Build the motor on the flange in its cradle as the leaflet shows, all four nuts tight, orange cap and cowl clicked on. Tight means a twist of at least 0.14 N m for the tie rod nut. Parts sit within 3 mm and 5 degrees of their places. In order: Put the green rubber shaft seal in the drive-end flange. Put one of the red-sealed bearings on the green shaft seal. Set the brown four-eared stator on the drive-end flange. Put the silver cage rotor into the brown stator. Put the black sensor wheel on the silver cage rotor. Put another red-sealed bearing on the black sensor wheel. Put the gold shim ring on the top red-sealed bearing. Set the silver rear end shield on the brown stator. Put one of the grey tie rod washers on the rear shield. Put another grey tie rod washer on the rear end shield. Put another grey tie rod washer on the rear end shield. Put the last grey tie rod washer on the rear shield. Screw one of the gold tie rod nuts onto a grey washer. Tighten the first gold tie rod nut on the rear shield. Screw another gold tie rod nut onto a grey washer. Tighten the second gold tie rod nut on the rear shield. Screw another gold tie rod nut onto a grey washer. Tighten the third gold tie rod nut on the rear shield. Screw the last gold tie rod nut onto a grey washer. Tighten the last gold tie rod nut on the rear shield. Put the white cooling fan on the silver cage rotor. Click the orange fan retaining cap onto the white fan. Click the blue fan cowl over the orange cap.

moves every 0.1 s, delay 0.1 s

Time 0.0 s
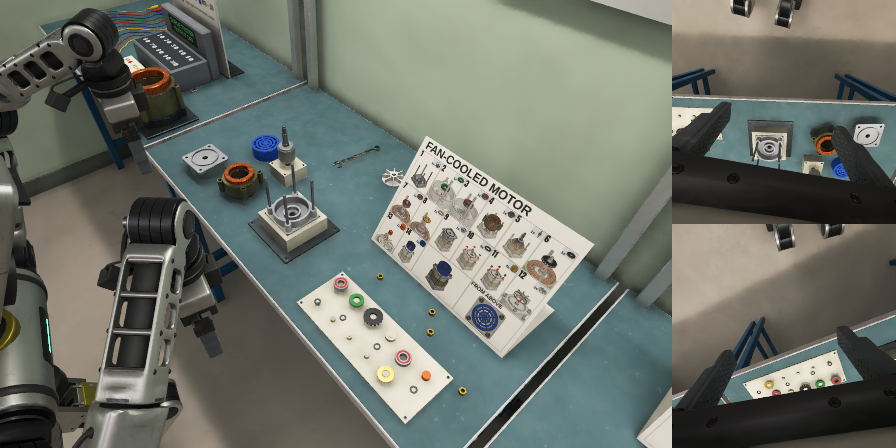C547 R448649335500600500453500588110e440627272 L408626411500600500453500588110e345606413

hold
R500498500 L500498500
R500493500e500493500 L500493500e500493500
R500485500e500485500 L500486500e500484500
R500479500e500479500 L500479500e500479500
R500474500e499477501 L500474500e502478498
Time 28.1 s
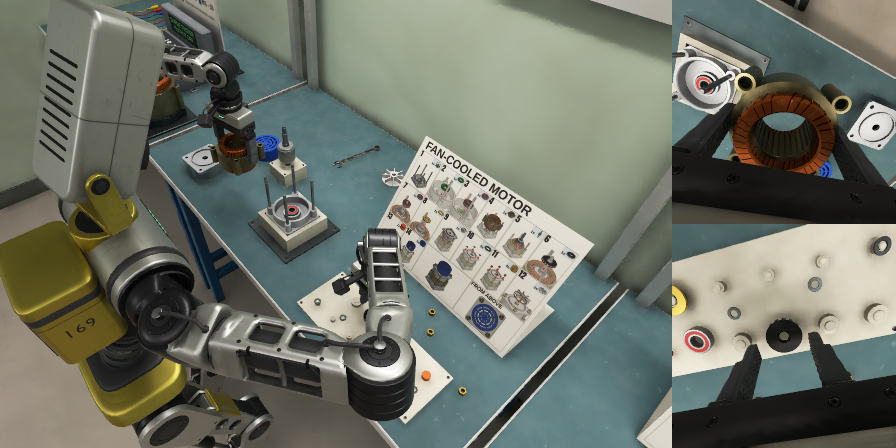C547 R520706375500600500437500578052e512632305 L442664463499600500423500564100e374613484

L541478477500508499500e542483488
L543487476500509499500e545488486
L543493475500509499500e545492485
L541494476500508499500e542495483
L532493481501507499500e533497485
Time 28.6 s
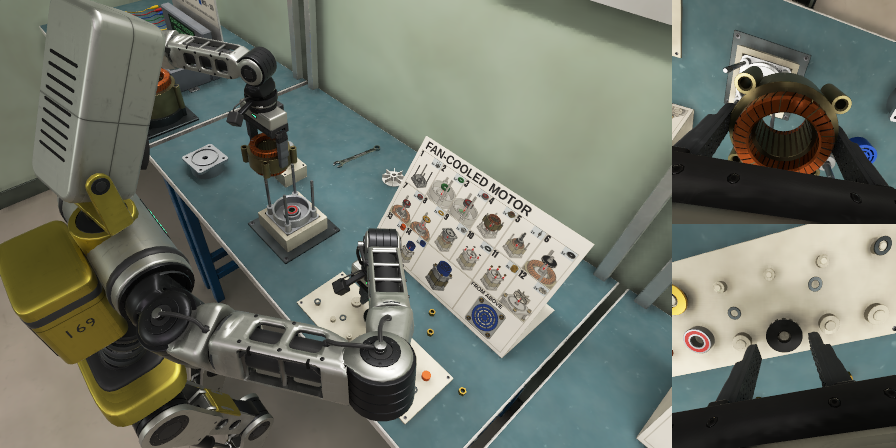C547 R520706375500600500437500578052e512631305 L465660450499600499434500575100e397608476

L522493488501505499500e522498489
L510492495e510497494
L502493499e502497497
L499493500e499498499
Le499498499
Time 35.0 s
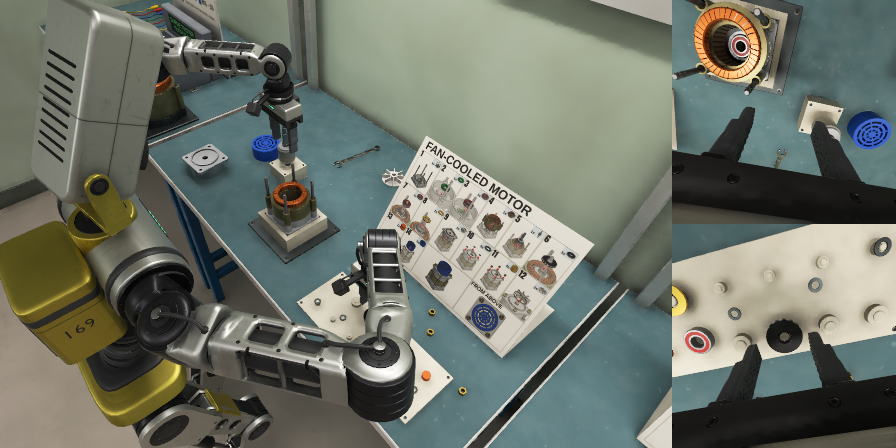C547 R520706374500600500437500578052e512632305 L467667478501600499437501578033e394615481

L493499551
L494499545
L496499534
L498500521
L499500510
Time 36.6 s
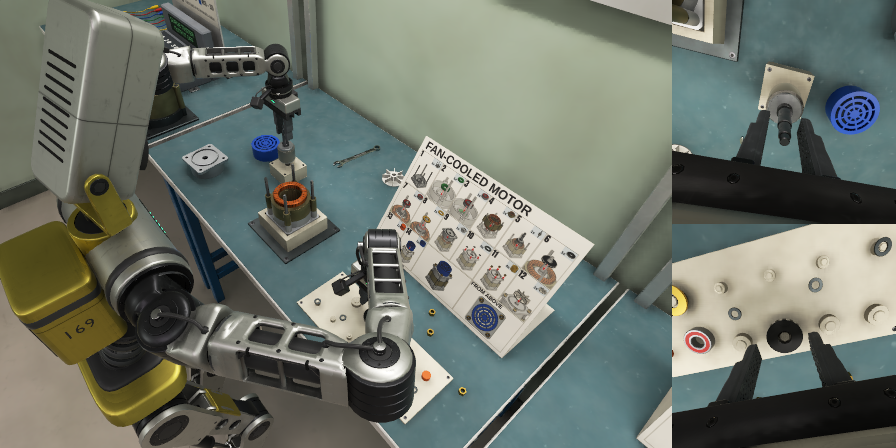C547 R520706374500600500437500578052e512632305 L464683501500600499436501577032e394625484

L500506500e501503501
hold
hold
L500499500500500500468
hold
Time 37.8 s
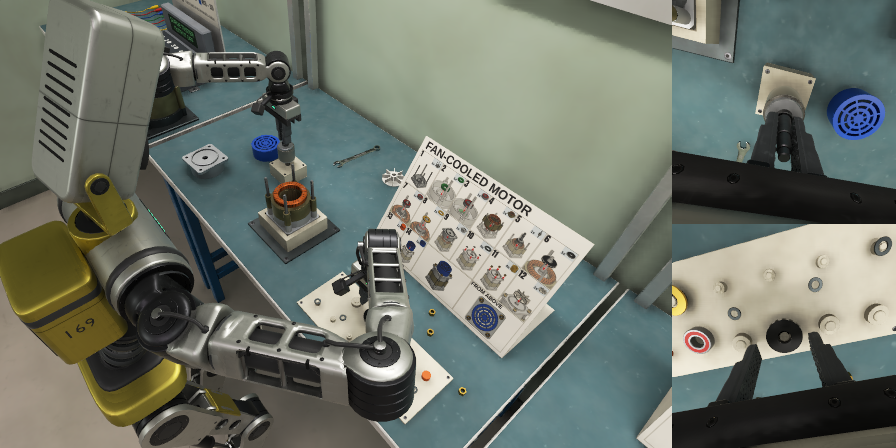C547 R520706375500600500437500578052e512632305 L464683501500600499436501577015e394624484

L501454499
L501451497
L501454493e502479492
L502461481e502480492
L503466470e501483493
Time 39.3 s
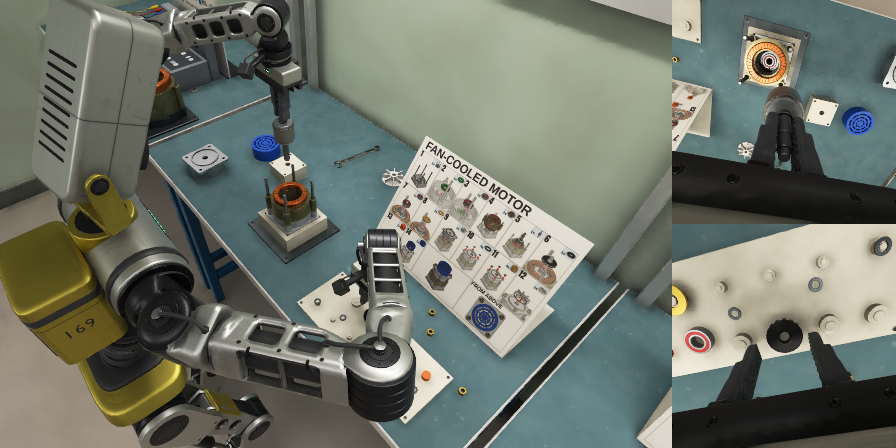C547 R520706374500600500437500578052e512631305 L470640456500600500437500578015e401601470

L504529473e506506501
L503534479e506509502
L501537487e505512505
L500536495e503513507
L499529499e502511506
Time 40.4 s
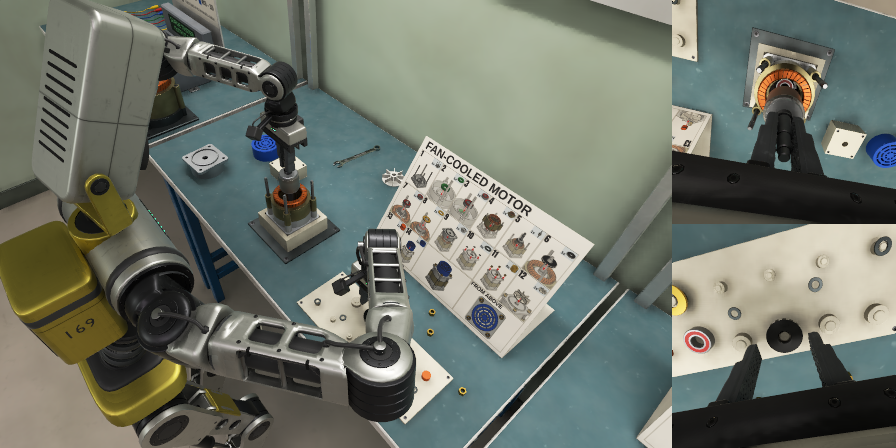C547 R520706374500600500437500578052e512632305 L471665447500600500437500578015e404609473

L499503500
L499510501
L499512501
L500509500
L500509499
L500513500
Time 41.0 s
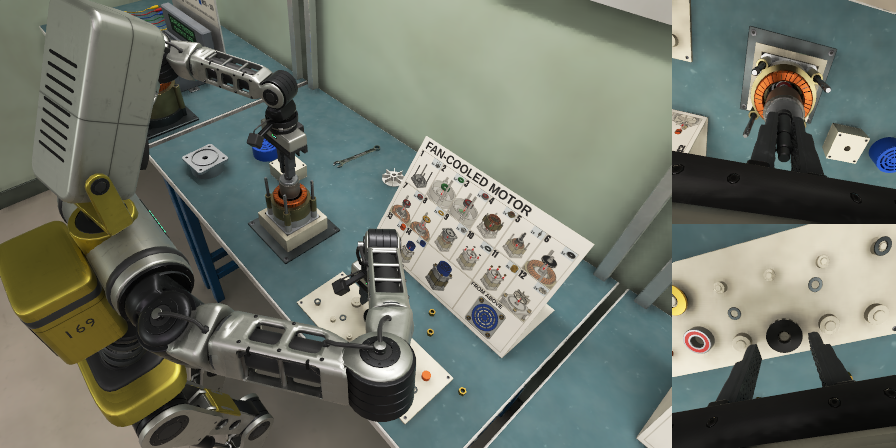C547 R520706374500600500437500578052e512632305 L471671447500600499437500578015e404611475

L499515500
L499515500
L500515500
L500513500e503504500
L500511500e502502500
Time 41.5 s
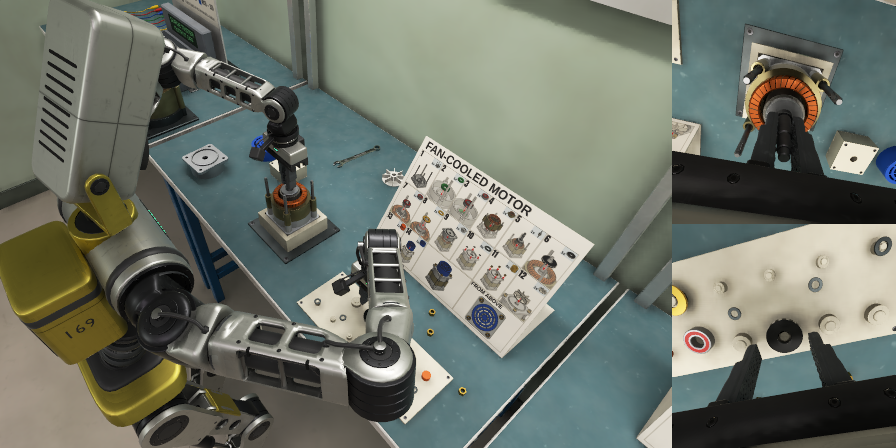C547 R520706374500600500437500578052e512632305 L471680447500600499437501578015e405615476

L499507500e502502500
L500502500e501501500
L500499500
hold
hold
L500501500500500500517
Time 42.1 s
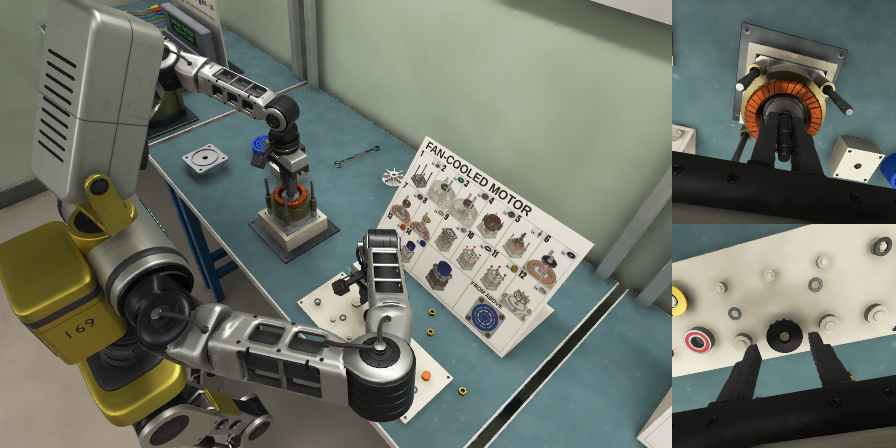C547 R520706374500600500437500578052e512631305 L471684447500600500437500578015e406616476

hold
hold
hold
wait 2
L499489500
L499477500
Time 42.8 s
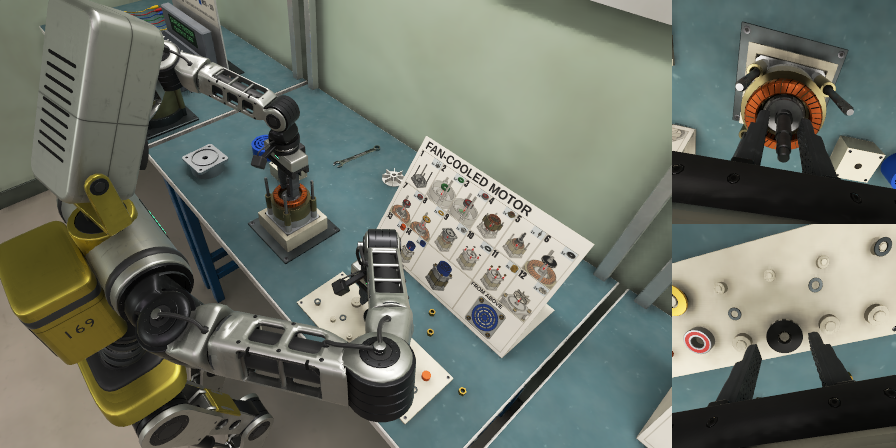C547 R520706374500600500437500578052e512632305 L471684447500600500437500578032e406616476

L500465500
L498461502e493482495
L490467509
L481478517
L469491527500499500500
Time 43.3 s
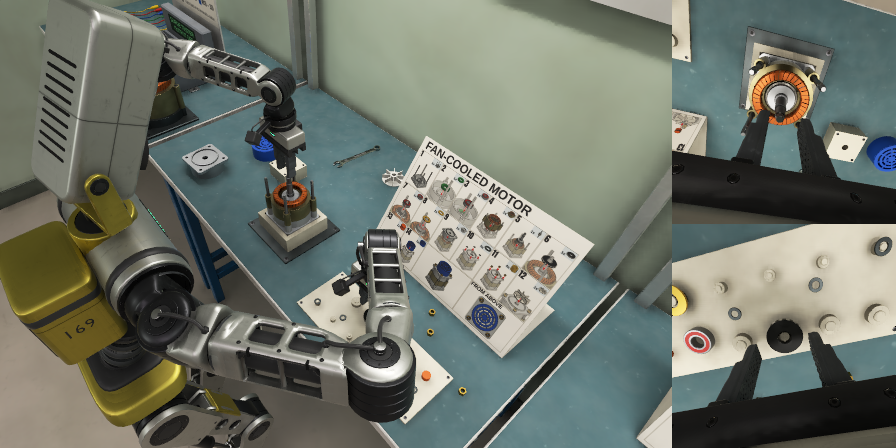C547 R520706374500600500437500578052e512632305 L468666449500600500437500578032e399609476

L461501535500499500540
L456510538500499500540e451510517
L456517538500499500540
L457523537500498501540
L458526537
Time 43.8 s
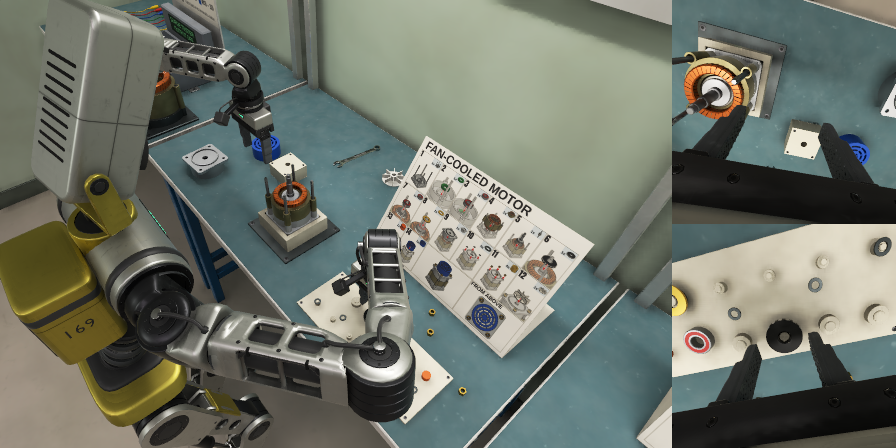C547 R520706374500600500437500578052e512632305 L447670468501600499435501576095e373616485

L459527536
L459527536500499500500e456520500
L459526536500498500500
L459526536
L458527536501499501500
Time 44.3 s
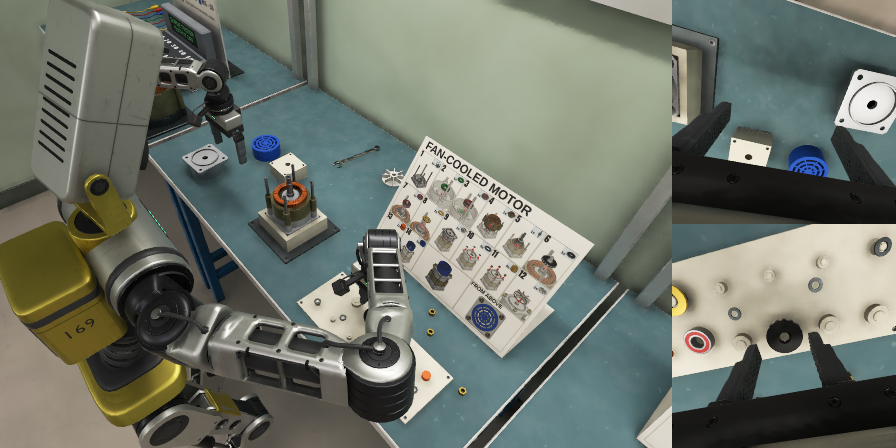C547 R520706374500600500437500578052e512632305 L425684488501600499434501575110e350629485

L459526536501499501500
L461525534
L464523531500498500500
L473517523
L483511515
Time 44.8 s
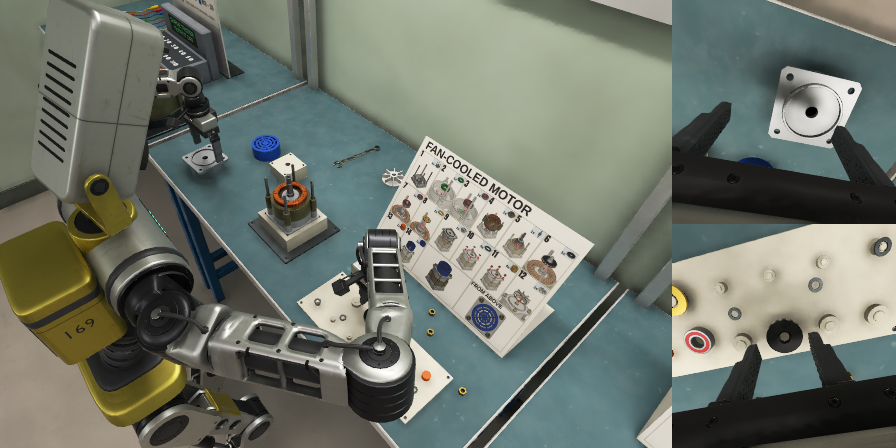C547 R520706374500600500437500578052e512632305 L404698506501600499432501573110e336638480

L492505508
hold
hold
hold
hold
R500508500
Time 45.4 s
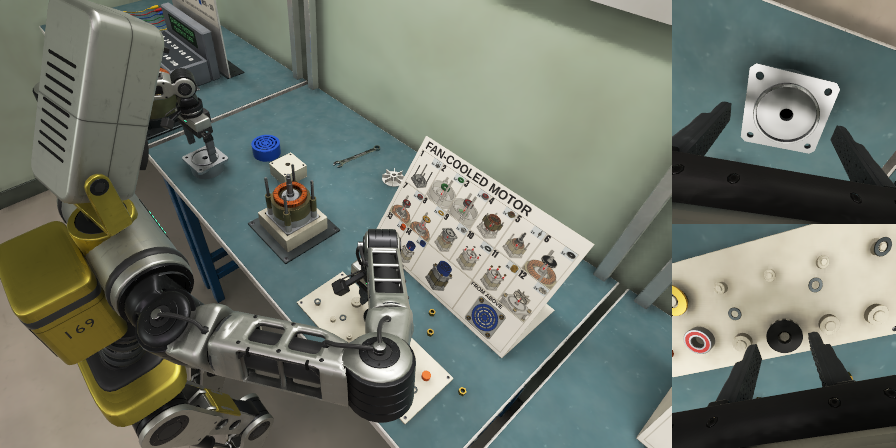C547 R520706374500600500437500578052e512632305 L401700508500600499432501573110e335639480

R500516501
R500517501
R500511501
R500505500
hold
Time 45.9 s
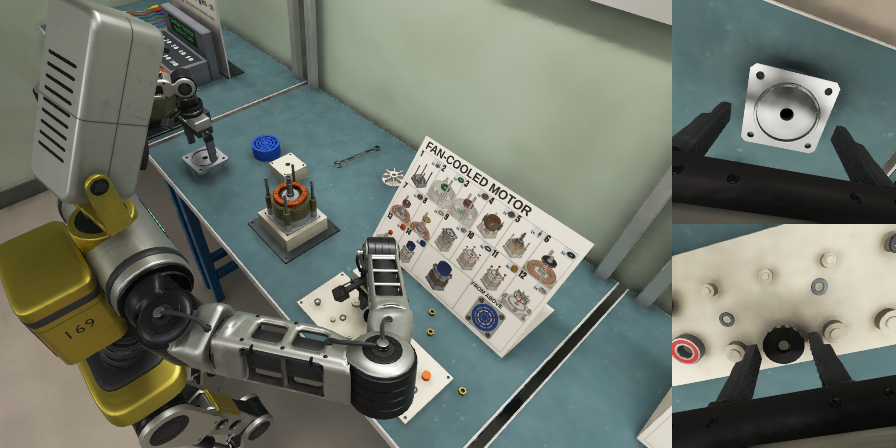C547 R520713375500600500437500578052e513634307 L401700508500600500432501573110e335639480

hold
R500500500500499500485
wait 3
R500500500500500500492
hold
hold
R499491502
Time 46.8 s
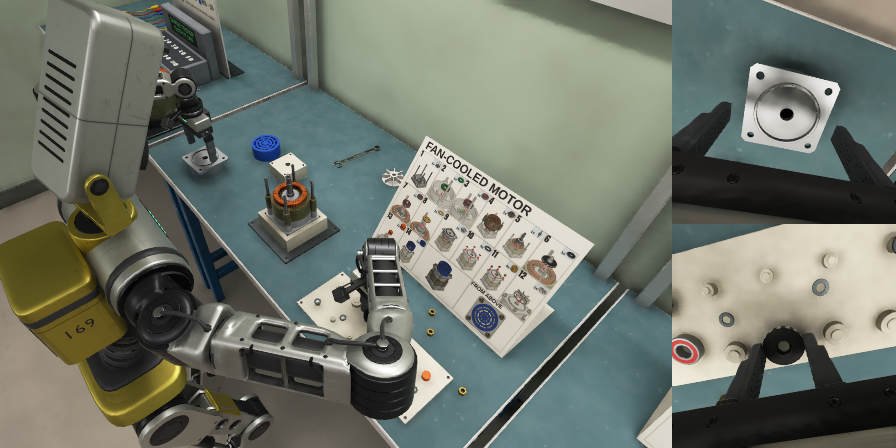C547 R520713375500600500436500577042e513634307 L401700508500600500432501573110e335639480

R496481505e499489500
R489474515
R482471526
R477471536
R473472540
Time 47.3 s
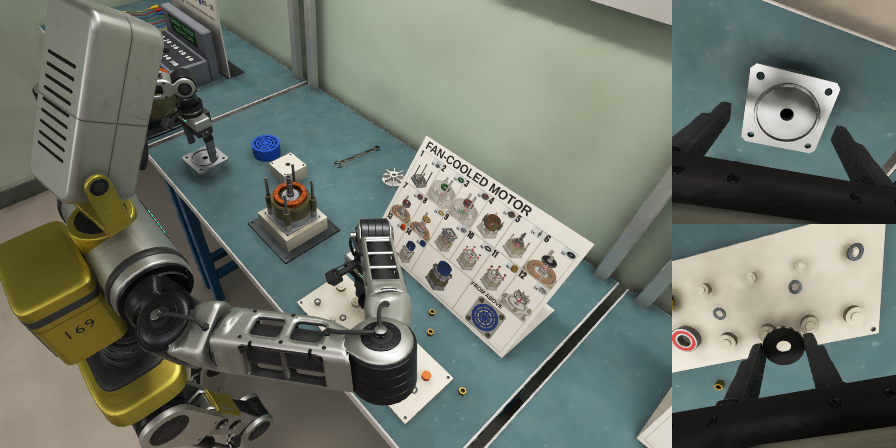C547 R514701383500600500436500577042e514627315 L401700508500600500432501573110e335639480

R472472542
R472472542e497480542
R471472542501501501500
R471472542
R472472542
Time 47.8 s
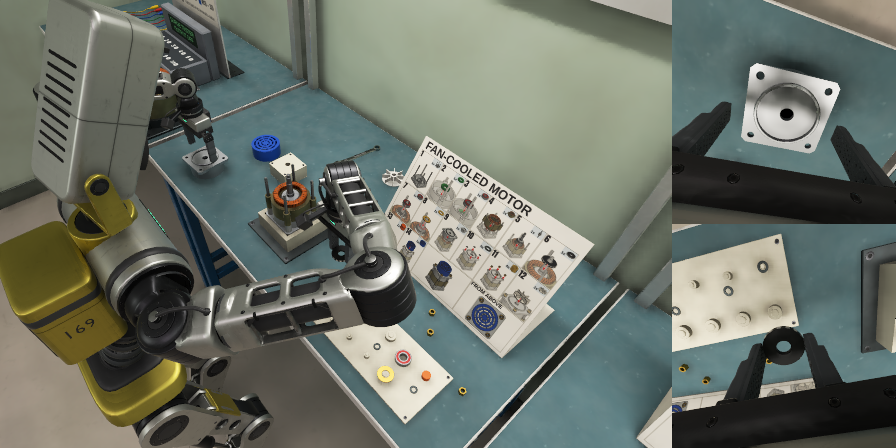C547 R499686405500600500437500578042e512618338 L401700508500600500432500573110e335639480

R472472542500500500500
R472472541e481484543
R472472541
R472472541
R473475540
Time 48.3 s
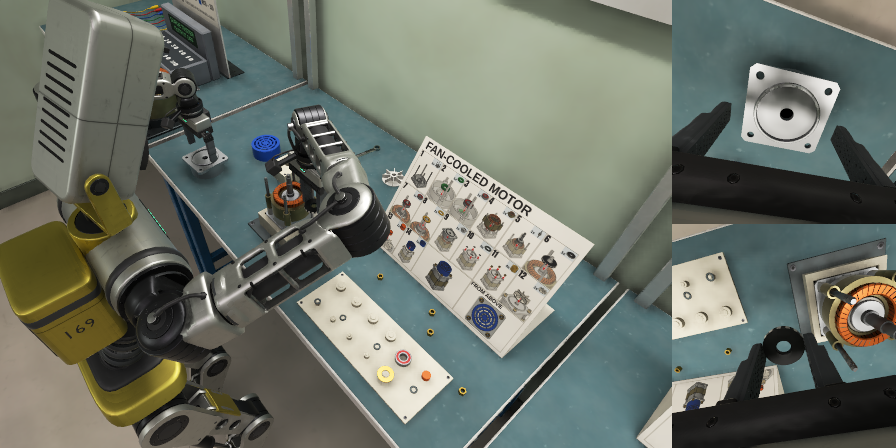C547 R484671428500600500437500578042e502611361 L401700508500600500432500573110e335639480

R474483538
R477491535
R482497527
R488499519
R494500509
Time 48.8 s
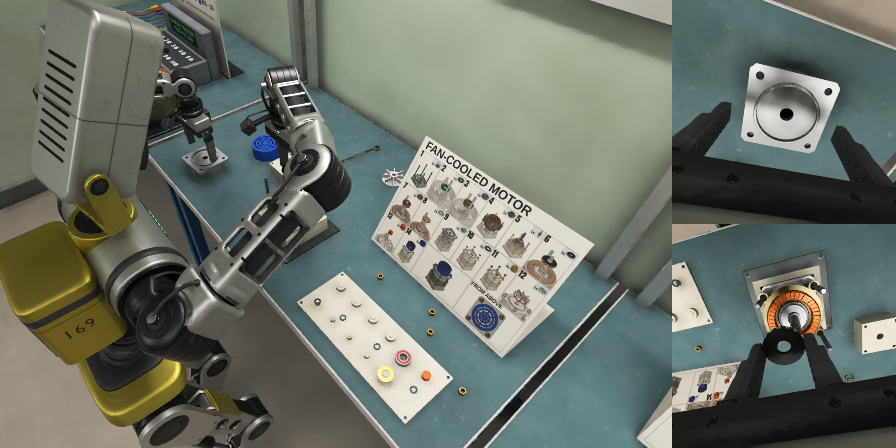C547 R472664446500600500437500578042e490611377 L401700508500600500432501573110e335639480

hold
R500500500
hold
R500501500
R500509500
R500519500e502504500
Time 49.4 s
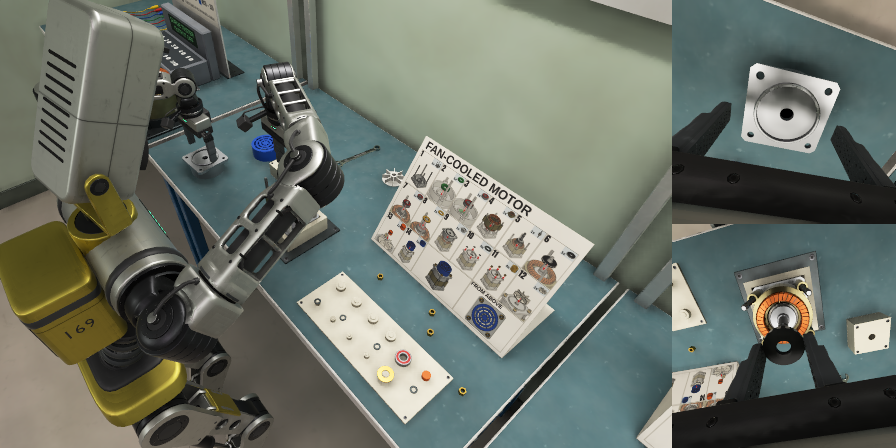C547 R471665447500600500437500578042e490612377 L401700508500600500432501573110e335639480

R500525500
R500526499
R500521499
R500515500
R500515500
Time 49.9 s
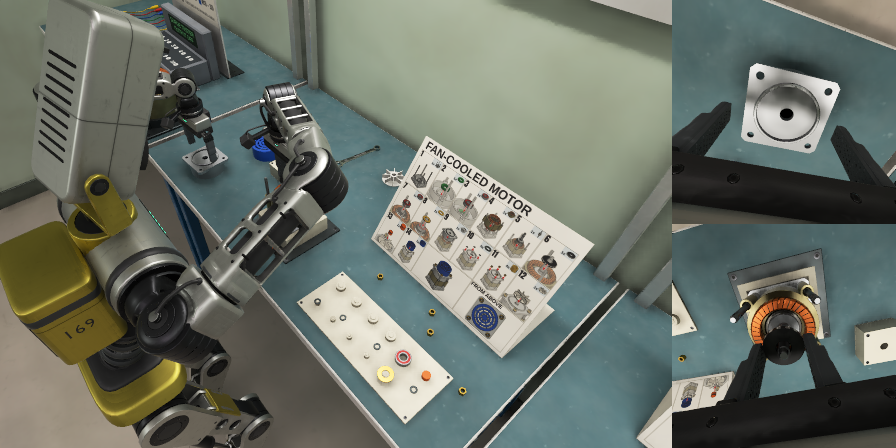C547 R471676447500600500437500578042e491616378 L401700508500600500432501573110e335639480

R500517501
R500516500
R500512500
R500506500
R500502500
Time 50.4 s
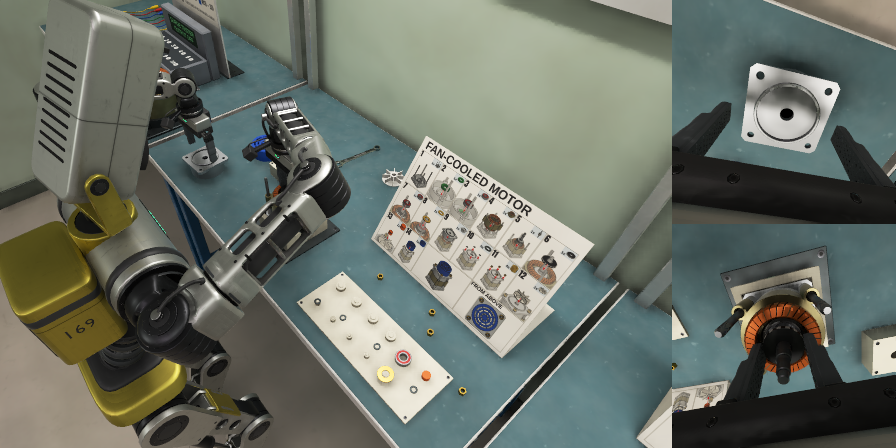C547 R471684447500600500437500578042e492619379 L401700508500600500432501573110e335639480

hold
hold
R500500500500500500515
R500500500500500500511
hold
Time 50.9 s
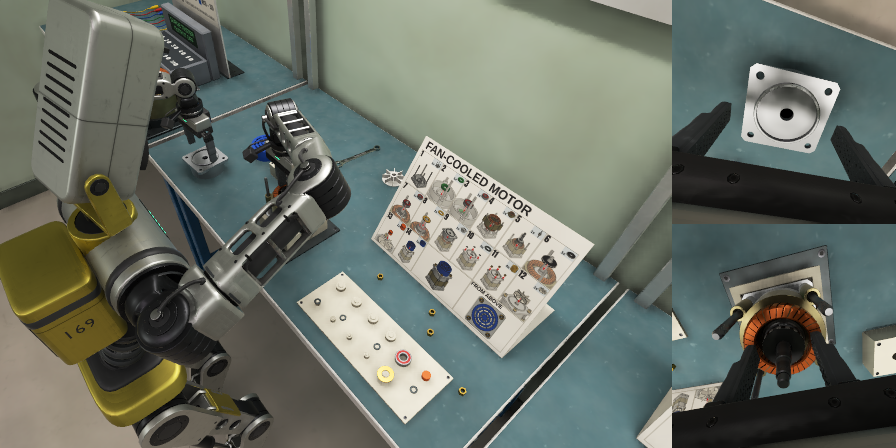C547 R471684447500600500437500578053e492619379 L401700508500600500432501573110e335639480

hold
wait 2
R500490500
R501478499
R502465498
R503459496500501500500
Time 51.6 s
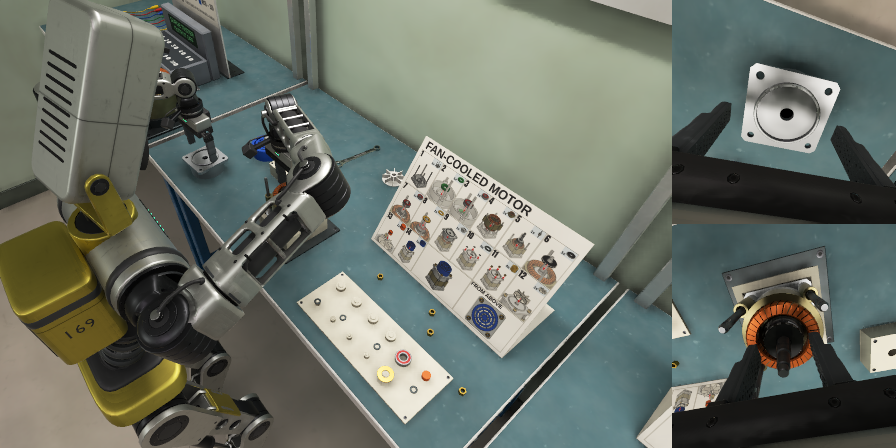C547 R471678447500600500437500578053e492616377 L401700508500600500432501573110e335639480

R508465488
R514478479500502500491
R522493467500503500500e520490468
R527505458500503500500e526495459
R530515454499504500500e527501455
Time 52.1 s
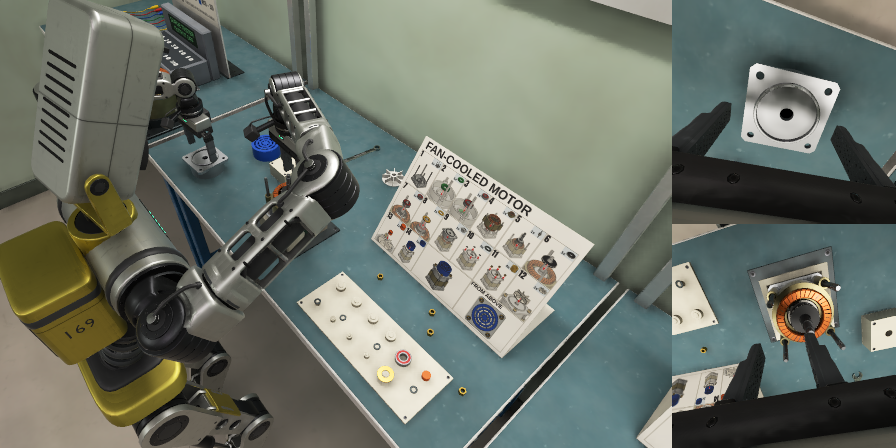C547 R479666435500600501440500580044e499609363 L401700508500600499432501573110e335639480

R530521455499504500500
R530523455500504500500
R530523454500504500500
R530523454499503500500
R529524455499503500500e511513454
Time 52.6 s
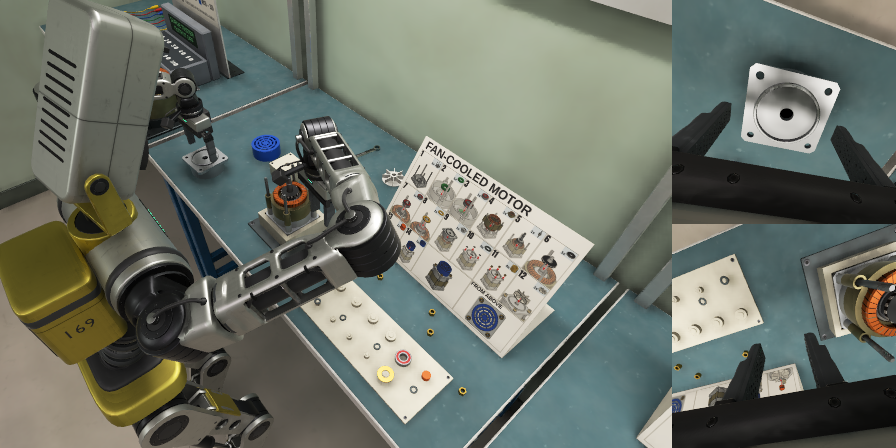C547 R495677411500600501446499584044e511615338 L401700508500600499432501573110e335639480

R529523455499504500500e507512453
R530522455500504500500e504515452
R530523455500504500500e501517454
R530524455499504500500e498518455
R530523455499504500500e494517456
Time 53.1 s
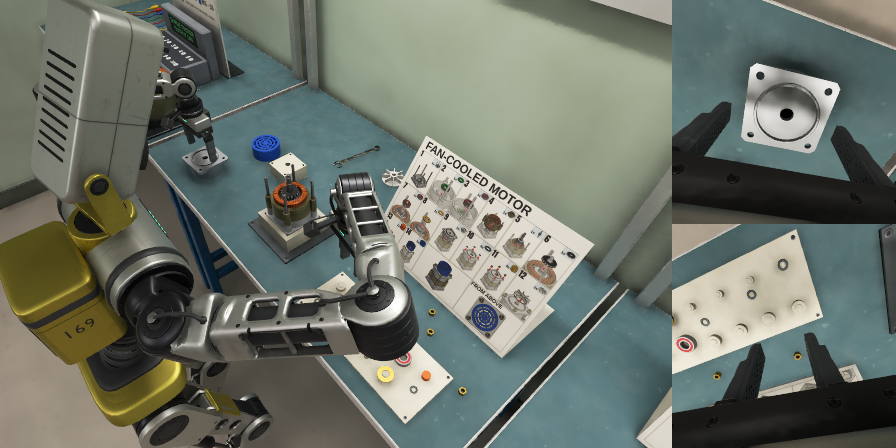C547 R511690386500600501452499588044e512624313 L401700508500600499432501573110e335638480

R530523454499504500500e492519459
R530522455500503500500e489518460
R530522455500503500500e487515464
R528521458500504499500
R525519462499504499500 L500500500
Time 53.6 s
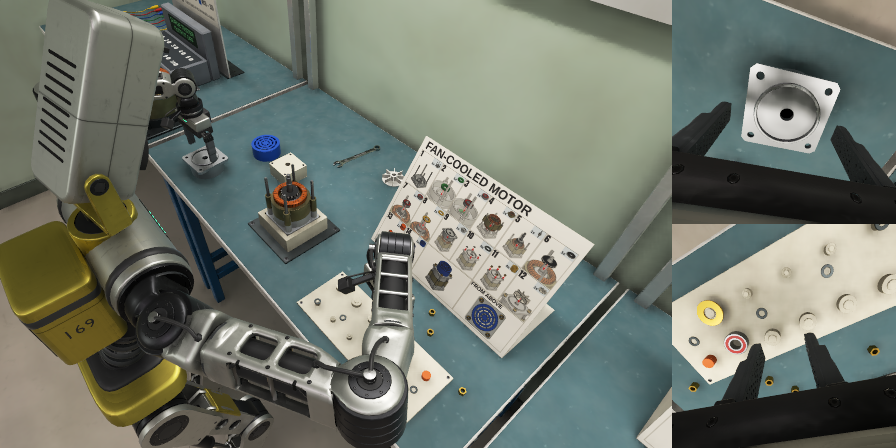C547 R526702362499600501457499590044e506633292 L401700508500600499432501573110e335639480

R519515471
R513509481500501500500
R506504491500501500500
hold
R500500500
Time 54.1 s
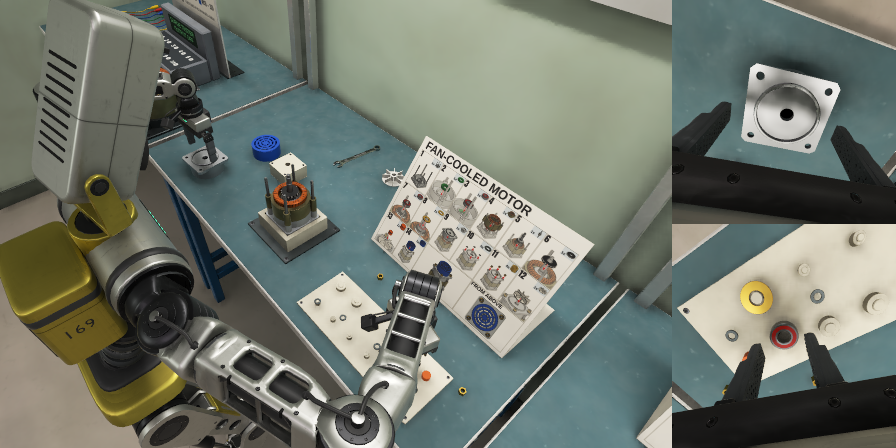C547 R534708351500600500461500592044e503636287 L401700508500600500432501573110e335639480

hold
R499502500
R499510501
R499517501
R500517501
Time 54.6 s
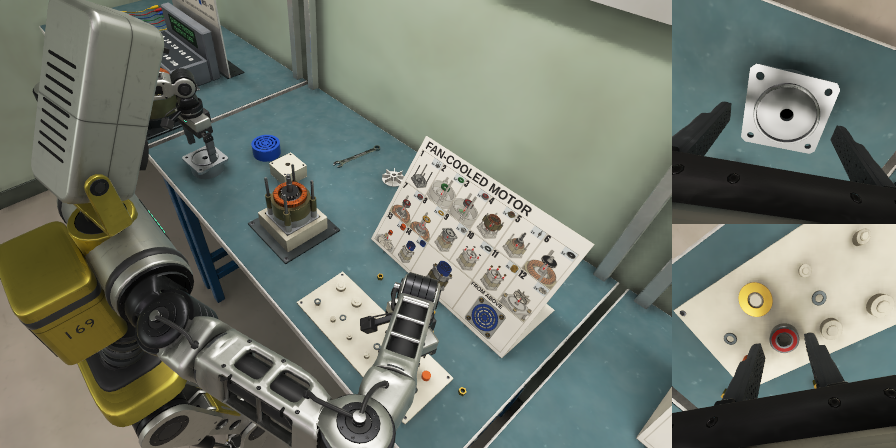C547 R533711351500600500461500592044e504637288 L401700508500600500432501573110e335639480

R500513501
R500507500
hold
hold
R500500500500500500485
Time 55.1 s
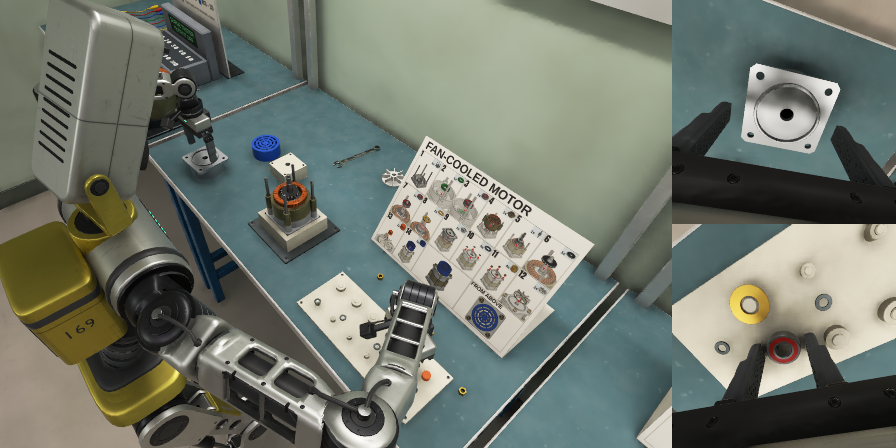C547 R534715351500600500461500592044e505637289 L401700508500600500432501573110e335639480

hold
hold
R500500500500500500492
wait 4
R500490500
R499480502
R494477509500499500500
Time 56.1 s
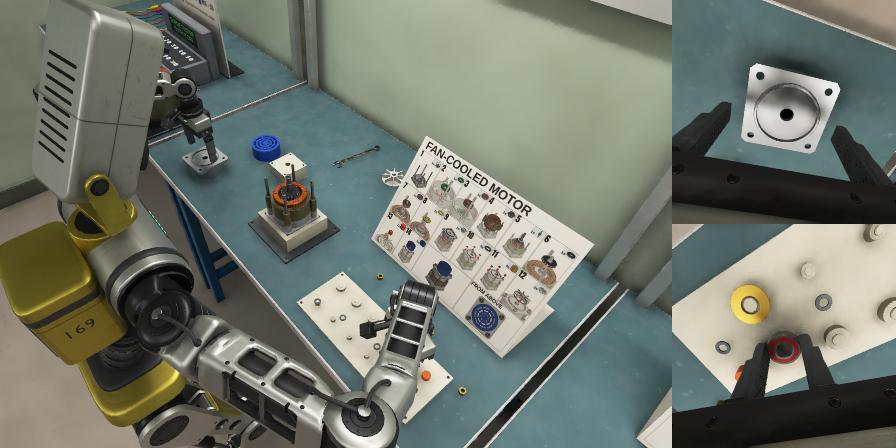C547 R534712351500600500461500592034e504637288 L401700508500600500432501573110e335639480

R488479518500498500500
R481479530500497500500
R474479539500497500500
R471478544500496500500
R470477546500496501500e513480537
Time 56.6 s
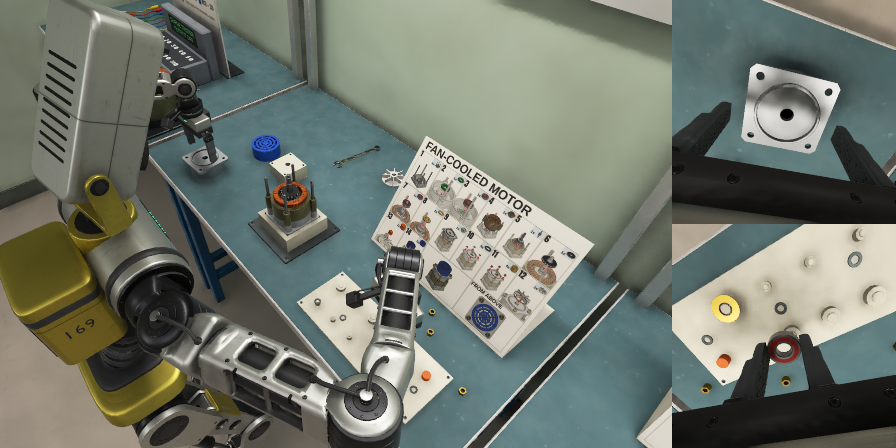C547 R524701365501600500457500590034e509632298 L401700508500600500432501573110e335639480

R469477547500496501500
R469477547500496500500
R469477547500496500500
R469476547501497500500
R469476546501497500500e498482547
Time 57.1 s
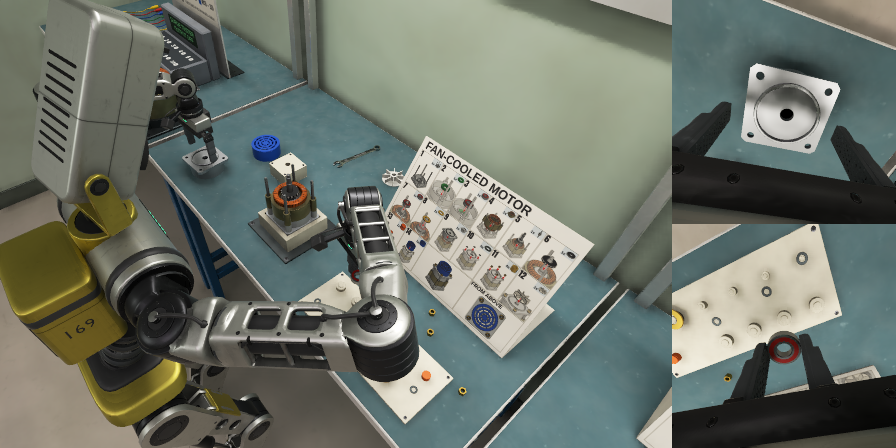C547 R508688391500600499450501587034e513622322 L401700508500600500432500573110e335639480

R469477546501496500500e494481548
R469477547500496500500
R470477547500496500500
R470477547501496501500
R469477547501496501500
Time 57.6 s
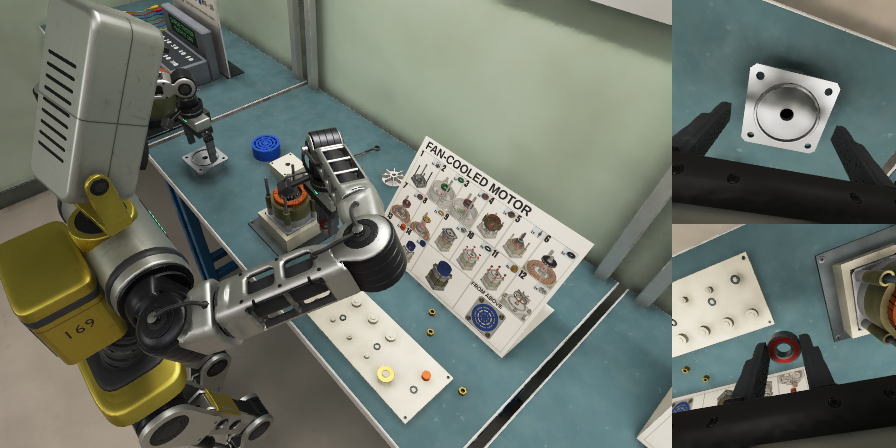C547 R491676416500600499444501583034e508614349 L401700508500600500432500573110e335639480

R469477546500496500500e475488547
R470478546500496499500
R472482542501497500500
R476489536501497500500
R482495528
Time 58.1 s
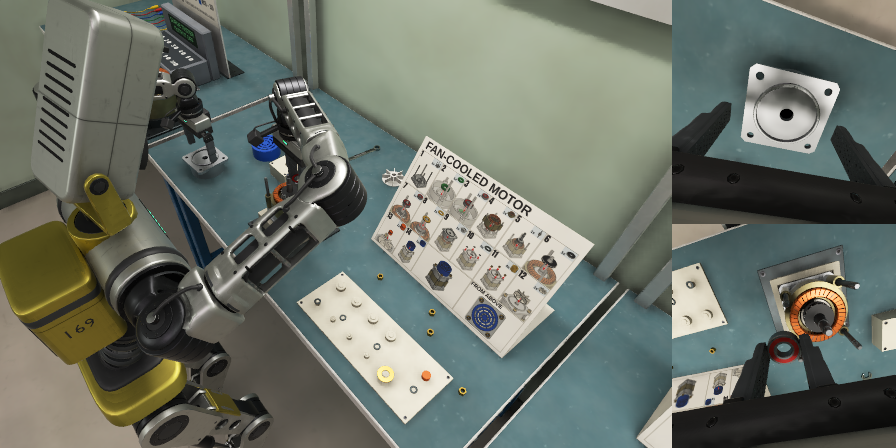C547 R475665440500600500439500579034e494611372 L401700508500600500432501573110e335639480

R487499520500498500500
R493500510
R498500503
hold
hold
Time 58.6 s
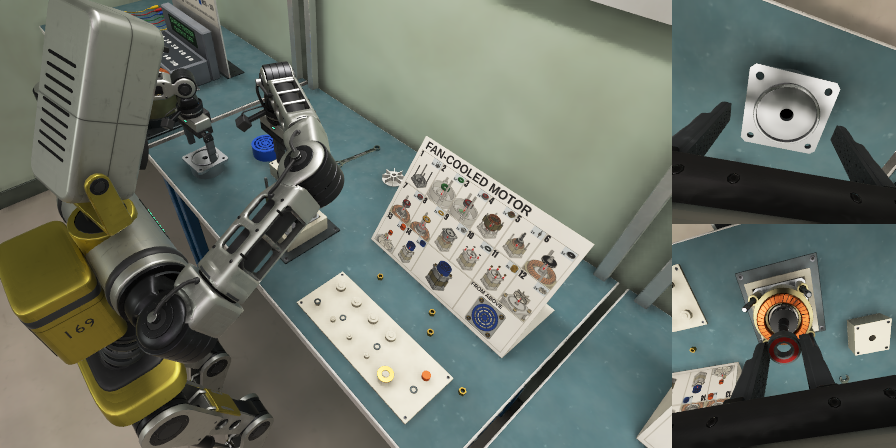C547 R471664447500600500437500578034e490612377 L401700508500600500432501573110e335639480

R501508500
R501518500
R501525500
R501525500
R500520500
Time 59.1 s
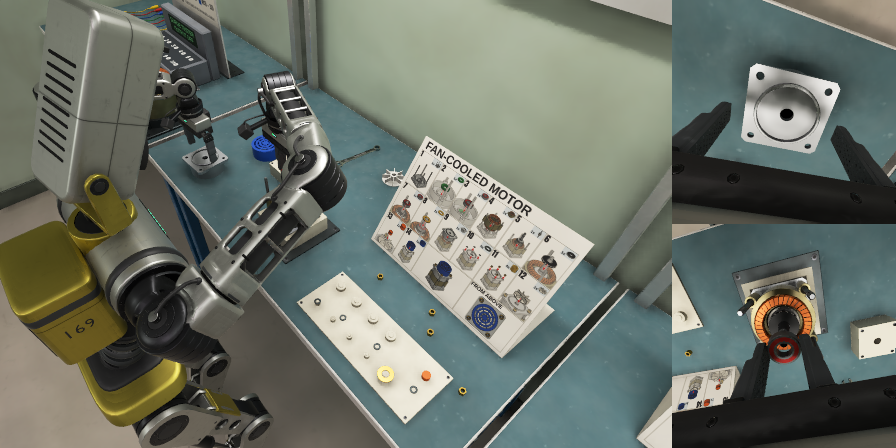C547 R471672447500600500437500578034e491616378 L401700508500600500432501573110e335639480

R500515500
R500514500
R500515500e501503500
R500514500
R500510500
